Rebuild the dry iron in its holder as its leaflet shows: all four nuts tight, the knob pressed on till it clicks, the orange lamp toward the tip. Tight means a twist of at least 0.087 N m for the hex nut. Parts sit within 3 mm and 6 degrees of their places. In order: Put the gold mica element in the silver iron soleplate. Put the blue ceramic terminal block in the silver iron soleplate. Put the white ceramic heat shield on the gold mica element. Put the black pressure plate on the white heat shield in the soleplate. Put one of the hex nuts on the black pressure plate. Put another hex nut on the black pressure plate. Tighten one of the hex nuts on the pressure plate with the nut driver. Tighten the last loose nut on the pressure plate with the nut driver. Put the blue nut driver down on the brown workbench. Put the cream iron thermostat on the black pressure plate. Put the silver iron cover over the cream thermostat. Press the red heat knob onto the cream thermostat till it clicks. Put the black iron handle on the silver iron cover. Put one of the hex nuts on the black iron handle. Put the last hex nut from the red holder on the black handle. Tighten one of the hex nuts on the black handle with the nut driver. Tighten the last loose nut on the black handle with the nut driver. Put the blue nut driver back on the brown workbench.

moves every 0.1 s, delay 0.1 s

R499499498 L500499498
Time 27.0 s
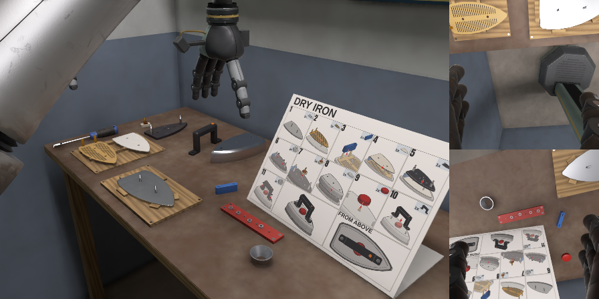C525 R496557432500600500447500585126t500425645i523574647m500574647r477574647e477488359 L398558483500600500553500415126t500576645i523426647m500426647r477426647e335468439

R499497498 L500497498
R500491498e499493502 L500491499e502492502
R500484498e500485501 L499483499e501483502
R499477498e499480502 L499477498e501478501
R499473497e495479503 L499472498e502477499
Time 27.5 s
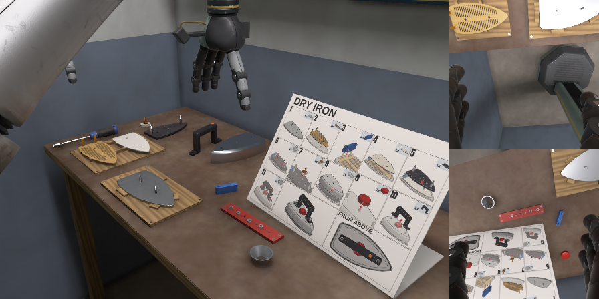C525 R496552432500600500447500585126t500425645i523574647m500574647r477574647e477484359 L398553483500600500553500415126t500576645i523426647m500426647r477426647e335464439

R499474498e495479503 L500473498e503478499
R499479498e498481503 L500478498e502480502
R500480498e499482503 L500480498e502480503
R500480499e499481502 L500480499e502480502
R500479498e499481502 L500479499e502479502
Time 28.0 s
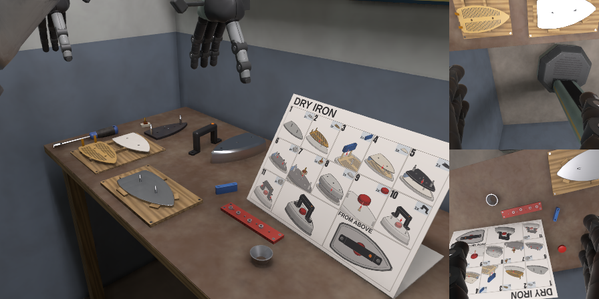C525 R496540432500600500447500585126t500425645i523574647m500574647r477574647e476472359 L398540483500600500553500415126t500576645i523426647m500426647r477426647e335452438

R499479497e499481502 L499479498e501480502
R499482498e501482501 L499482498e501481503
R499489498e503487501 L499488498e501485505
hold
hold
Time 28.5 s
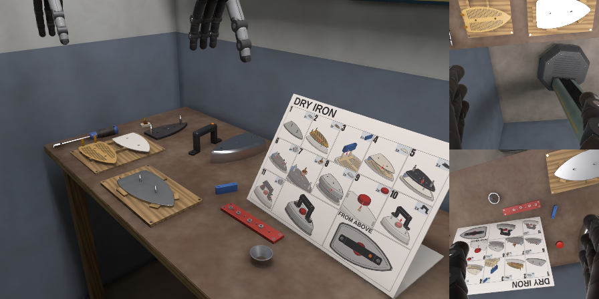C525 R496531432500600500447500585126t500425645i523574647m500574647r477574647e477462359 L398532482500600500553500415126t500576645i523426647m500426647r477426647e335442439

hold
L500498498
hold
B500503502
B502512509
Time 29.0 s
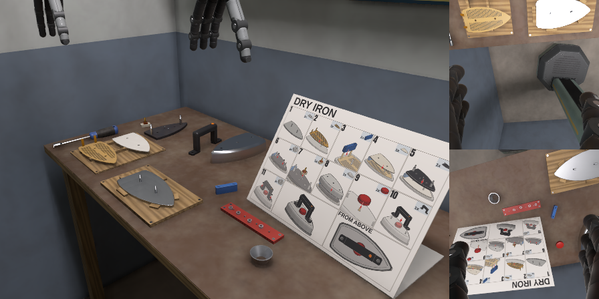C525 R496531432500600500447500585126t500425645i523574647m500574647r477574647e477461359 L398532483500600500553500415126t500576645i523426647m500426647r477426647e335441439

B504525518
B506537525
B507545531
B507547533
B506542529
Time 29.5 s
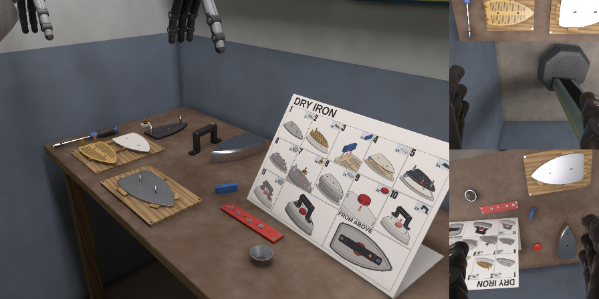C525 R481532457500600500440500580126t500425645i523574647m500574647r477574647e469462380 L379532499500600500560500420126t500576645i523426647m500426647r477426647e322441449

B505534523
B503521515
hold
hold
hold
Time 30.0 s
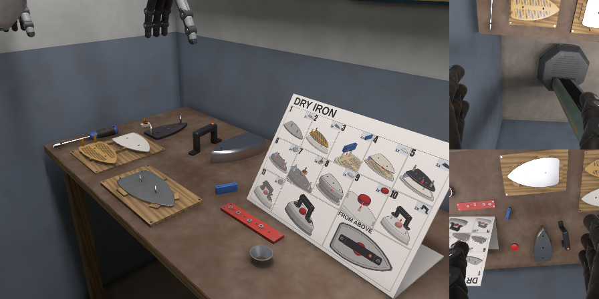C525 R468531474500600499435501576126t500425645i523574647m500574647r477574647e461461398 L364532510500600500565499424126t500576645i523426647m500426647r477426647e308441457

hold
hold
hold
hold
hold
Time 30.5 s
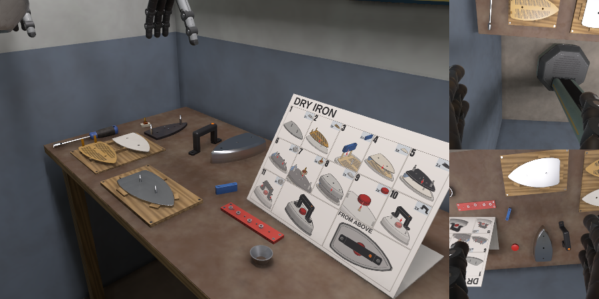C525 R468532474500600499435501576126t500425645i523574647m500574647r477574647e460462399 L364532510500600499565499424126t500576645i523426647m500426647r477426647e309442457

hold
hold
hold
L498500501500499499500
L496501501500497498500
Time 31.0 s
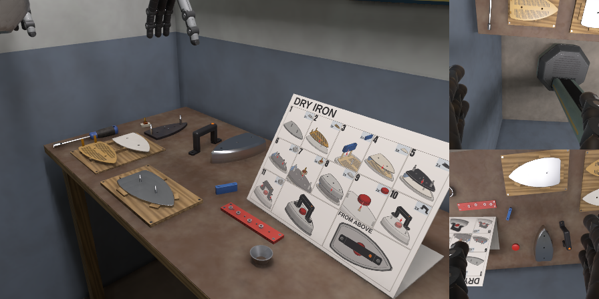C525 R469531473500600500435500576126t500425645i523574647m500574647r477574647e460461399 L365532509500600500565500424126t500576645i523426647m500426647r477426647e309441457

L495501502500495498500
L493501502500493497500
L491502504500490495500
L489505506499488494500
L488508507498486493500e480519507
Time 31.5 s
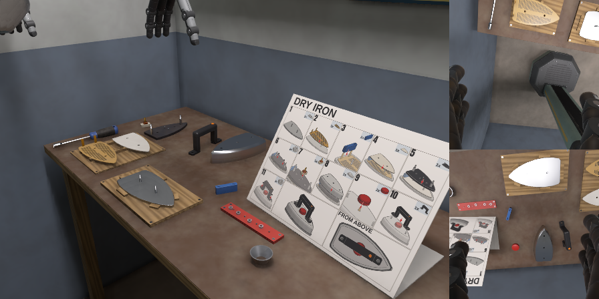C525 R469531474500600500435500576126t500425645i523574647m500574647r477574647e460461399 L361533512507600499575494434126t500576645i523426647m500426647r477426647e303445457

L488510507498484493500e477524508
L487513508497483492500e476527508
L488517507495482492500e477529509
L491520506494481492500e478532511
L494524506493481492500e479536513
